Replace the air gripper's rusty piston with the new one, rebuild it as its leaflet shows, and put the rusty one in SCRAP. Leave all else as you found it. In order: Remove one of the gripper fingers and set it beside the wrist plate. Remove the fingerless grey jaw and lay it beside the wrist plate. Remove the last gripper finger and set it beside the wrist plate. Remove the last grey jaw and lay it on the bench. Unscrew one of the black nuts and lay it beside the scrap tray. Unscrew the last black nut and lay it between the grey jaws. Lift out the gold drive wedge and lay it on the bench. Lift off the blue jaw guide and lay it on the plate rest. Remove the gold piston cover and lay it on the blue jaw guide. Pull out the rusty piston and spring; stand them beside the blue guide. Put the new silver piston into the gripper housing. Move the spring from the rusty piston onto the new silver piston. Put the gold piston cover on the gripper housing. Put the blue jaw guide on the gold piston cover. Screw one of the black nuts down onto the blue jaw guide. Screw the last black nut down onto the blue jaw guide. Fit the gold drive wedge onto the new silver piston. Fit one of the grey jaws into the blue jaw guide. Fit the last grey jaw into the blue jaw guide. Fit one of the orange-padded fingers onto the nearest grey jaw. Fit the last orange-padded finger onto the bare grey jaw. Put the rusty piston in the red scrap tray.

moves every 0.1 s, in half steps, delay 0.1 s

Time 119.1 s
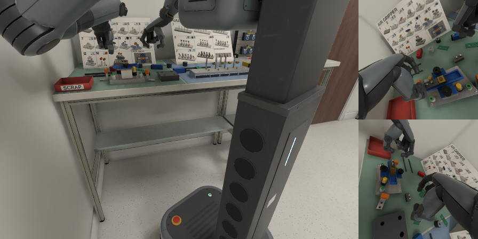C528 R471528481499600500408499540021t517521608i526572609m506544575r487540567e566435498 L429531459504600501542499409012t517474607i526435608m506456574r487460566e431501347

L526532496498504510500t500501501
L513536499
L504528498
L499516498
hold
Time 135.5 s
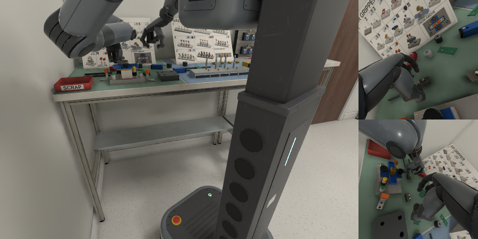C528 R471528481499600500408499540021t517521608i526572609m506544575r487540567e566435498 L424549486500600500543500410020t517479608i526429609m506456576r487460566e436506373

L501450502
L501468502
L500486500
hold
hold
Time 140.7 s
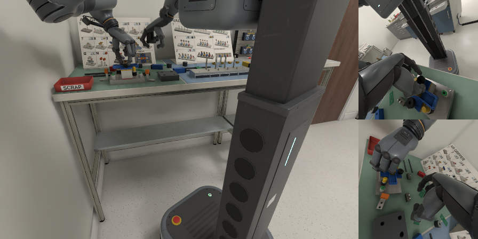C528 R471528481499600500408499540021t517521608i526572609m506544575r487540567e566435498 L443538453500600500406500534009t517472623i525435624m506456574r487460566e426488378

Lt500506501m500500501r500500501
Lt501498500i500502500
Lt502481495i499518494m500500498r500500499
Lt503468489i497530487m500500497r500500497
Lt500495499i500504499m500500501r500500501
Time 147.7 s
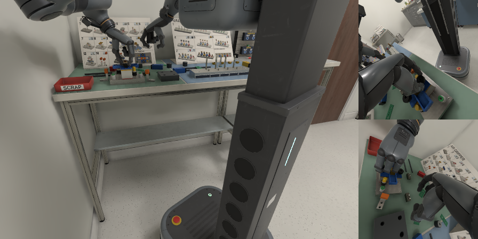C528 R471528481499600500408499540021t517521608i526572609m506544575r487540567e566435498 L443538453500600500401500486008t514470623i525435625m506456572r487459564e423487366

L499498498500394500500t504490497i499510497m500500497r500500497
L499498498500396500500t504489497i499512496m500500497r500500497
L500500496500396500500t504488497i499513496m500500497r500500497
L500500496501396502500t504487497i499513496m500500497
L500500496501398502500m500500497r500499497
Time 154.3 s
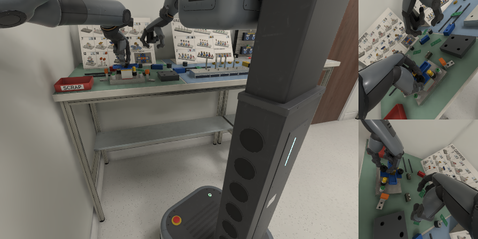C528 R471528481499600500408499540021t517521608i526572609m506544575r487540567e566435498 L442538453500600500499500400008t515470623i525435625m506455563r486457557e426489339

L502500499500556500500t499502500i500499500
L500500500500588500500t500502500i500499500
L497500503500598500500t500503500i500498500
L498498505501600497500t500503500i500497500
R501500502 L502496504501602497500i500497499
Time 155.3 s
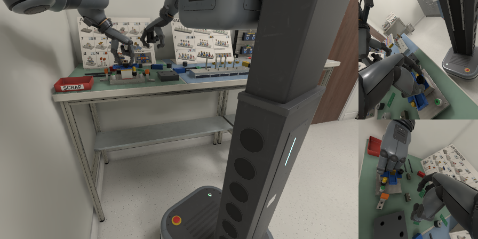C528 R471528481499600500408499540021t517521608i526572609m506544575r487540567e566435498 L443538453500600501400500502013t516474623i525432625m506457572r487460564e423484372

L503498501498554501500t500497500i499506500
L500498500498506501500t500497499i500504498
L499500498498452501500t500491498i499509497m500500497r500500497
R499500498 L497500497498414501500t501486496i499514495
L497498497498398501500i499513496m500500497r500500497e487498406
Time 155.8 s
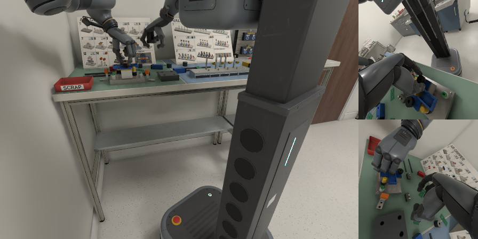C528 R471528481499600500408499540021t517521608i526572609m506544575r487540567e566435498 L443538454500600500402500519010t517472623i525435625m506456574r487460566e423484374

L497498497500394500500t503486497i499514496m500500497r500500497
L498498496500396500500t504487497m500500497r500500497
L498500496501396502500m500500497r500500497
L498500496501398502500m500500497r500500497
L500500496500400500500e514506436
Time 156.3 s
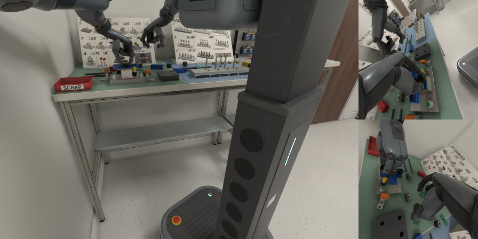C528 R471528481499600500408499540021t517521608i526572609m506544575r487540567e566435498 L442538453499600499434499425007t515470623i525435625m506456569r487459560e422482347

L500500496500402500500i499515495m500500497r500499497e526540448
L501500497501408502500t503491498i499511497r500499499
L501500497503440501500t501497499i499504499m500500501r500500501
L501500497503482501500t500501500i500499500
L500502500501536502500t500501500i500499500
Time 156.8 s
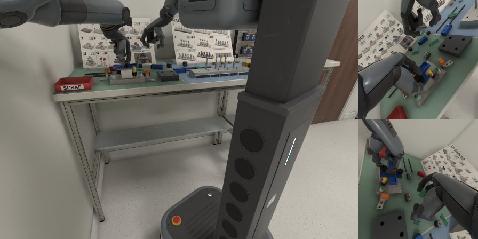C528 R471528481499600500408499540021t517521608i526572609m506544575r487540567e566435498 L443538453501600500499500400008t514470623i525434625m506456566r487459559e427490339

L498502501498578501500t500502500i500498500
L498500501500596500500t500503500i500498500
L499498503502598499500t500504500i500497500e484486554
L502498504501602497500
L504496505499606498500
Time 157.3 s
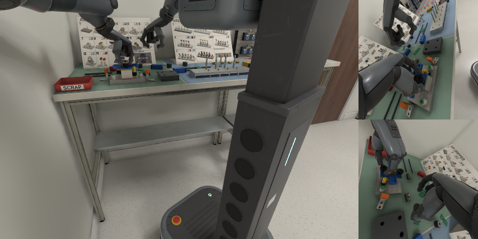C528 R471528481499600500408499540021t517521608i526572609m506544575r487540567e566435498 L442538453499600500440499420014t514473623i526431626m506456568r487459559e422482346

L504496505499606498500t501501500i500500499m500500503r500501503
L504498505499606498500t503498500i500504499m500500507r500501507
L503500503499606498500t502495501i499507500m500500507
L503498501500602500500t502496500i500505500
L504498498500570500500t501496500i500505500
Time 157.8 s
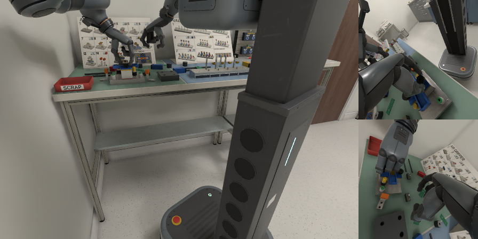C528 R471528481499600500408499540021t517521608i526572609m506544575r487540567e566435498 L443538454500600500401500513011t516473624i525434625m506456574r487460566e424485375

Lt500498499
L499500498498472501500t500492498i499509497m500500498r500499499
L497500499498424501500t500486496i499513495m500500497r500500497e487500438
L497500497500402500500t501485496i499514495
L497498497500398500500m500500497r500500497
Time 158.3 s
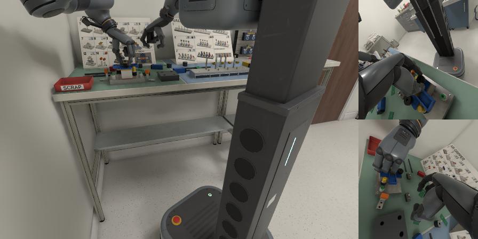C528 R471528481499600500408499540021t517521608i526572609m506544575r487540567e566435498 L443538454500600500400500499008t515471623i525436625m506456573r487460564e422485367

L497498497500394500500t505487497m500500497r500500497
L498498496500396500500m500500497r500500497
L498498496501398502500m500500497r500500497
L498500496501400502500
L500500496500400500500i499514495m500500497r500499497e522526443
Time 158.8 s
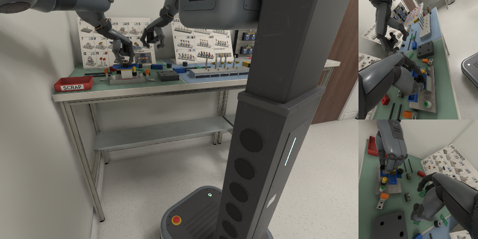C528 R471528481499600500408499540021t517521608i526572609m506544575r487540567e566435498 L442538453500600499442499418008t515470623i525436625m506456568r487460560e422483345

L502500495500402500500
L501498497503426501500m500500497
L501498497503464501500m500500497r500499499
hold
hold
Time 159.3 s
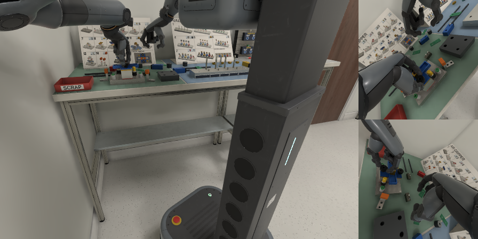C528 R471528481499600500408499540021t517521608i526572609m506544575r487540567e566435498 L443538453501600500500500400008t515470623i525435625m506456564r487458557e427490339

Li499514496m500499500r500499499
Lt502495499i499507499
L502500499498506501500t500501500i500500499m500500501r500501500
L500500500498540501500i500499500m500501500r500501501
L500500500500578500500t500502500i500499500e478462520
L498500501502598499500t500502500i500499500
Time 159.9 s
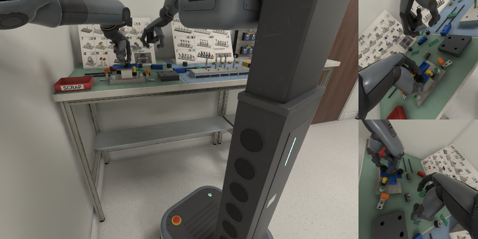C528 R471528481499600500408499540021t517521608i526572609m506544575r487540567e566435498 L443538453500600499488499401010t515471623i525433625m506456564r487458557e426488340

L500498504502604499500t500503500i500498500
L502498504501604497500i500498499
L503498503499604498500
L503496503499606498500t501502500i500501500m500500505r500501504
L503498503499606498500t502498500m500500511r500501510
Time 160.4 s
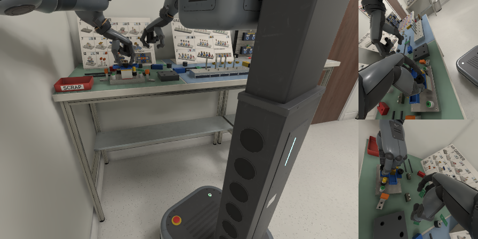C528 R471528481499600500408499540021t517521608i526572609m506544575r487540567e566435498 L443538453499600500409500458014t515474623i526431624m506456564r487458557e422485360

L503498503499606498500t502495500i500506500r500501509
L503500501500600500500t501496500i499504500
L503498501500568500500t501497500i500505500
L502498499498524501500i500502499
L499500498498468501500t500493498i499507498m500500498r500500498
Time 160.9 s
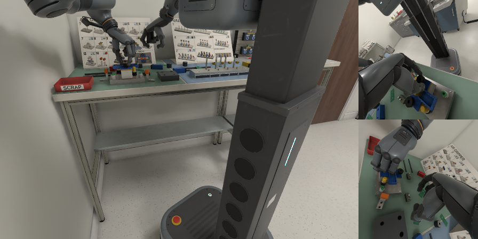C528 R471528482499600500408499540021t517521608i526572609m506544575r487540567e566435498 L443538454500600500406500534011t517472624i525434625m506456575r487460567e425485378

L499500498498422501500t500487496i499512496m500500497r500500497e487500432
L498500496500400500500t501486496i499513496
L499498498500396500500t502486496i499513496m500500497r500500497
L497498499500396500500m500500497r500500497
L497500499501396502500t504487497m500500497r500500497
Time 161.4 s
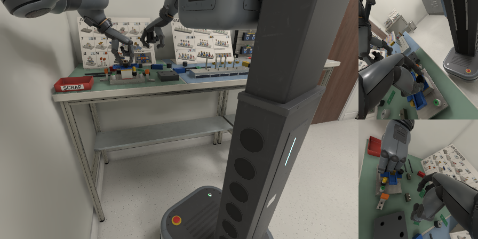C528 R471528481499600500408499540021t517521608i526572609m506544575r487540567e566435498 L443538453500600500405500469008t515470623i525436624m506456571r487460564e422485361

L499500498501398502500m500500497r500500497
L498500496501400502500
L498500496500400500500m500500497r500499497
L499500498500402500500t503489497i499512496
L499500498503430501500t501495499i499506499m500500499r500500499
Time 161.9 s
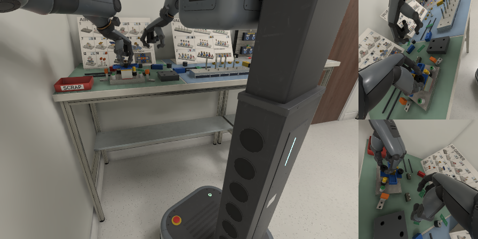C528 R471528481499600500408499540021t517521608i526572609m506544575r487540567e566435498 L443538453501600499477499403007t515469623i525435625m506456566r487459559e425486340

Lt500501500i500500499m500500502r500501502
L500500500501522502500t500501500i500499500
L498502501498568501500t500502500i500499500
L496500502498592501500t500502500i500498500e476460536
L497498503500600500500t500503500i500498500
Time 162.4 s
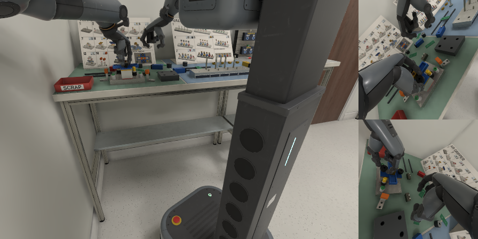C528 R471528481499600500408499540021t517521608i526572609m506544575r487540567e566435498 L442538453500600499469499405011t515472623i525432625m506456568r487460560e423482343

L502498504501602497500t500502500
L503496503501604497500
L503496503501606497500t500502500m500500501
L504498505501608497500t501502500m500500504r500500503
L506500504499606498500t502496500i500505500m500500507r500500507
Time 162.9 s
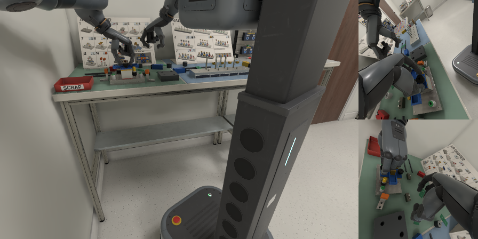C528 R471528481499600500408499540021t517521608i526572609m506544575r487540567e566435498 L442538453500600500405500469014t515474623i526431625m506456568r487460560e422484363

L505500502500606500500r500500506
L504498500500584500500i499505500
L502498499498542501500t500501500i500501500
L499498498498490501500t500495499i499506498m500500499r500500499
L498500496498438501500t501490497i499511496m500500497r500500497e487498449
